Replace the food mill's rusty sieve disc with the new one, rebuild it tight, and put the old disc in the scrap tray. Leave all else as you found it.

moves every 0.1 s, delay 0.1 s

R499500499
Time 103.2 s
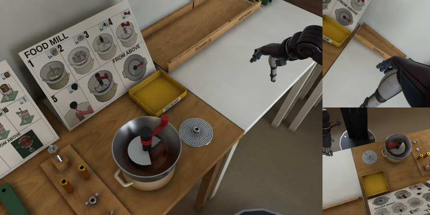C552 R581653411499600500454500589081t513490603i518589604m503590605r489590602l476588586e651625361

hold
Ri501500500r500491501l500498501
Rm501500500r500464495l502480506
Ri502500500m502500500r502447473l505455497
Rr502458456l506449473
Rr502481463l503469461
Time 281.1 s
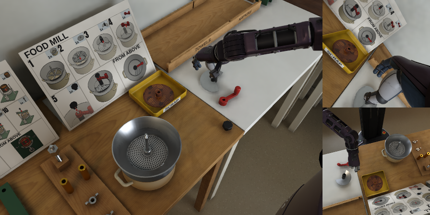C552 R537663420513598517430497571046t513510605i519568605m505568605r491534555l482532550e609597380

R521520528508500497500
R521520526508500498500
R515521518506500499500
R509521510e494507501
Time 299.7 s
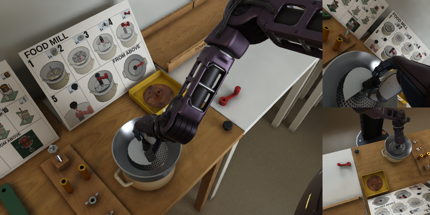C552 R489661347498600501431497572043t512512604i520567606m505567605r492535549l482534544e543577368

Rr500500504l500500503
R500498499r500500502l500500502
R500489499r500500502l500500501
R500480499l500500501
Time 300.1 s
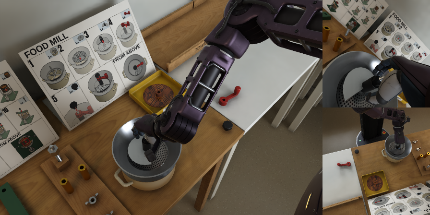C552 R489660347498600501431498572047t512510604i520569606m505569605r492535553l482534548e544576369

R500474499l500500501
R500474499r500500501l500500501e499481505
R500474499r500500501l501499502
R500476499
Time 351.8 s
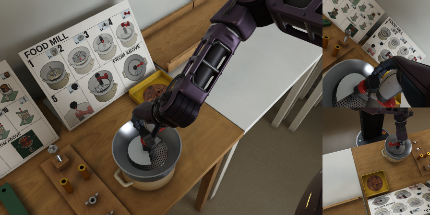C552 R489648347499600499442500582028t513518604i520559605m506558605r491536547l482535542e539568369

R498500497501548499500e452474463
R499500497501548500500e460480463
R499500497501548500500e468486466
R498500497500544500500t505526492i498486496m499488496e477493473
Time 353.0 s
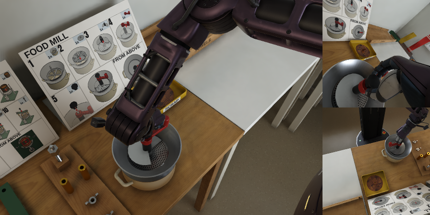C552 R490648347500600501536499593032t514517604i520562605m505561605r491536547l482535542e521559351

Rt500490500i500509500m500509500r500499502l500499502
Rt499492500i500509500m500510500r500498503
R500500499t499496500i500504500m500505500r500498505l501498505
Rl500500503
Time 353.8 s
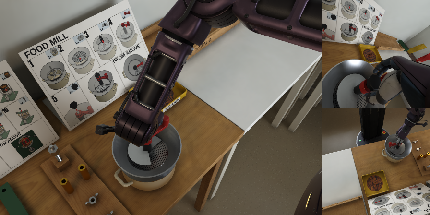C552 R489648347500600501507499600047t513509604i520569605m505569605r492534553l482533547e521556352

R501499499499443500500r500500502l500500501
R501498499500443500500l501500501
R500500498500443500500
R500500498499443500500l500500501
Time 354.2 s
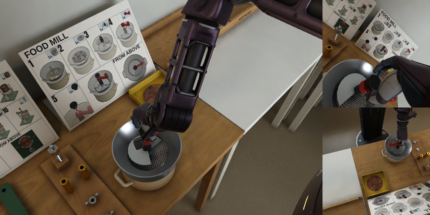C552 R489648347500600500435500576047t513510604i520569605m505569605r492534555l482533549e528552360

R500500498499443500500l500500501
R500499500500443501500
R500499501500443501500e546518532
R500500500500443500500l500499501e536517523
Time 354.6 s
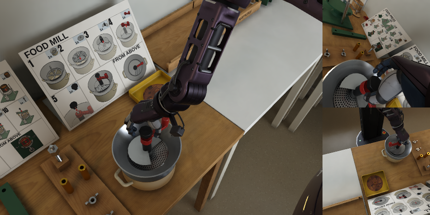C552 R488648346501600500400501498047t513510604i520569605m505569605r492534555l482533550e543551373

R499499501499446501500
R497499499499451502500
R497498498499454501500
R498499498499451500500e484507491
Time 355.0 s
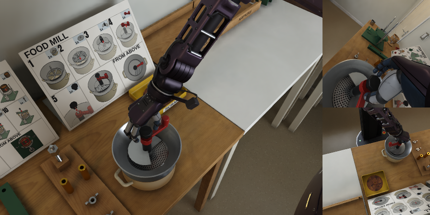C552 R488648346499600500420499440047t513510604i520569605m505569605r492534555l482532551e545552374

R501499499500446499500
R502500500501444499500
R501500499500443499500
R500500498500443499500e488544485
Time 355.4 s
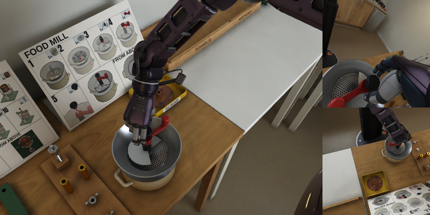C552 R488648345500600500481500402047t513510604i520569605m505569605r492534555l482532551e537555368

R500500498500447499500
R502500503502466499500
hold
R500499497500497500500
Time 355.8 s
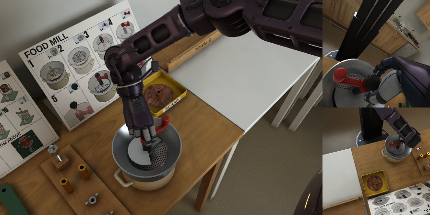C552 R489648345501600500541500409047t513510604i520569605m505569605r492534555l482532551e531568361

Rt500505500i500495500m500495500
hold
Rt500505500i500495500m500495500
Rt500504500i500495500m500495500
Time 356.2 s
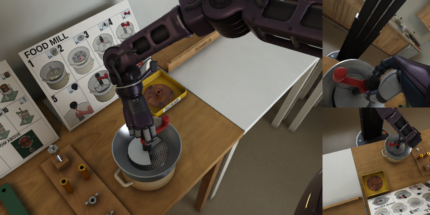C552 R489648345501600500541499409039t513514604i520565605m505565605r492534555l482532551e531568361

Rt500504500i500495500m500495500
Rt499504500i500495500m500495500
Rt499499500i500495500m500495500
Rt500501500i499499500m500499500
Rt501512498i499495499m500496498r500500499l501501499
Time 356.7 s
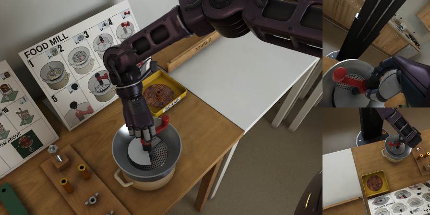C552 R489648345501600500540499409031t513516605i521560606m505559606r492534555l482532551e531568361

Rt502522494i498491497m500491496r500500497l501500498
Rt502528491i498487496m500488495l501500498
Rl501500498
Ri499485496m500487495r500500498l501500498
Rr500500498
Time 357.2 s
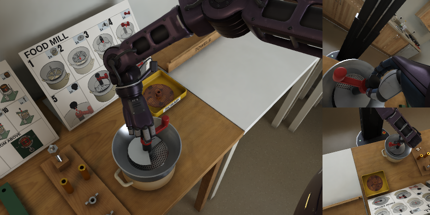C552 R489648345501600500540499409028t513518604i520559605m505559605r492534553l483533548e531568361

Rr500500498l500500498
hold
R500500498500510500500t503527491i497486496r500500498l500500498
R500500498500527500500
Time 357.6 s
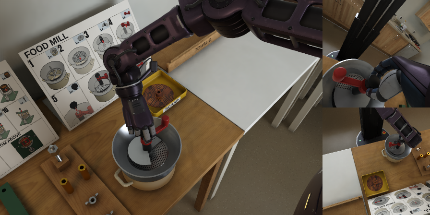C552 R488648345501600500539499408028t513518604i521559605m506558605r492534550l482533546e531567362

R500500498500541500500
R500500498500546500500r500501498l500501499
R500500498500547500500
R500500498500548501500e531488521
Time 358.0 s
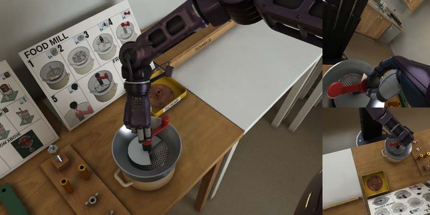C552 R488648345501600500487500401028t513518604i520559605m506558605r492534548l482533544e542563371

R500500498500548501500
R500500498500548501500r499501499l500501499
R500500497500540500500
R500500497500528500500
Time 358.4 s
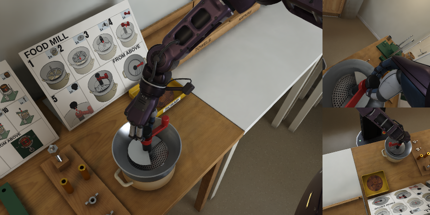C552 R488648346500600499429500429028t512518604i520559605m506558605r491535547l482534543e547555375

R500500497500517500500
R499500497500512500500
R499500497500511500500
R499499497500512501500t506528491i499487497m499488496r500501500e498496499
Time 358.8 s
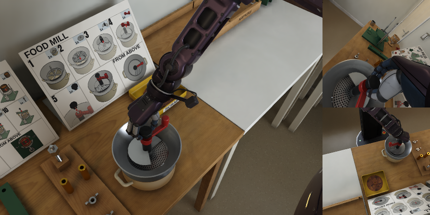C552 R488648346500600499414500449028t511518604i520558605m506558605r491535547l482535543e545551374

R499500497501512500500e500499500
R500500498501512499500
R500500497501521499500
R499500497500534500500e506510504
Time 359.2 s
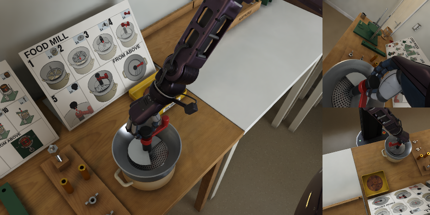C552 R488648347500600499406500466028t512518604i521558606m505558605r491536547l482535543e545551374

R499500497500543501500e515525508
R499500497500546500500e517538507
R499500497501547500500
R499500497501547499500
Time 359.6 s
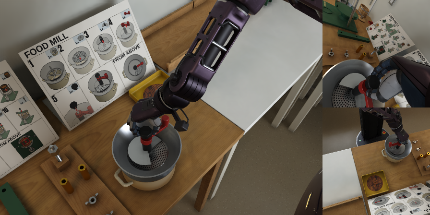C552 R488648347499600499401499516028t512518604i521558606m505558605r491536547l482535543e549559376

R499501497500547500500e484524487
R499501497500548500500e476516483
R499501497500547500500e466502478
R499501497501547500500t507528491i497487496e454485470
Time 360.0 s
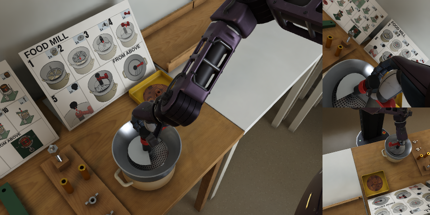C552 R489648348499600499437500578028t512518604i521558606m505558605r491536547l482535543e541568370

R498501497501547500500e451476464
R498501497501548500500e456478463
R498500497500548500500e465484465
R498500498500548500500e473489469
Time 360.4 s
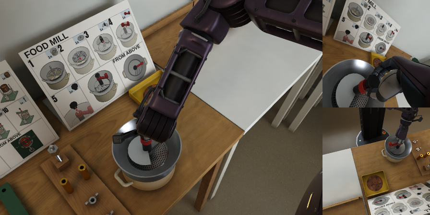C552 R490648347499600501489499599028t514518605i520559606m504558605r491536547l482535543e528561360

R497500498500535500500t503527491
R497500498500518500500e491498488
hold
hold
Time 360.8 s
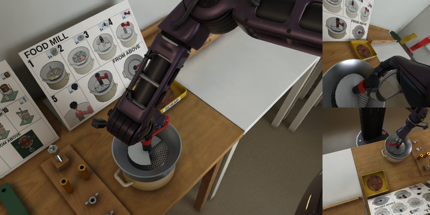C552 R490648347500600501537499593028t515518605i520559606m504558605r491536547l482535543e521558351

Rt502527491
Rt501518495i499490497m500492497
Rt500504499i500498499m500498499
Rt500498500i500502500m500501500
Rt501496500i500503500m500503500
Rt501494500i500506500m500506500r500500501l500500501
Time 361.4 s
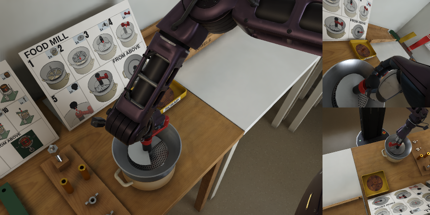C552 R490648347500600501537499593033t514516605i520562606m504560605r491536547l482535543e521558351

Rt499492500i500509500m501511500r500500503
Rt498495500i500506500m501509500r500499503l500498504
Rm501504500r500498505l500499503
R501500499500493500500t499500500m500499500r500499504l501498503
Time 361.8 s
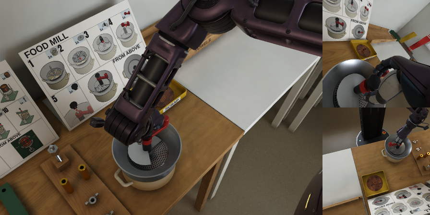C552 R489648347499600501536499593048t513509605i520569606m505570605r491535551l481533546e520558351

R500500499500474500500r500501503l501499502
R500500499500455500500m500499500r500500502l501499502
R501500498500445499500e520497525
R502499498500442499500l500500501e534508538
